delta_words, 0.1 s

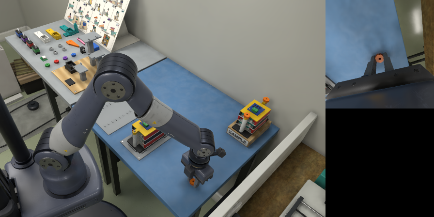R 148 867 520, 0 100 0, 60 1 -80, 22. Base. Camera 878, 3 70 72, 100 -4 0

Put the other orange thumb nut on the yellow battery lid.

R left 12 up 14 away 9 ccw 9 close 22 B500500500
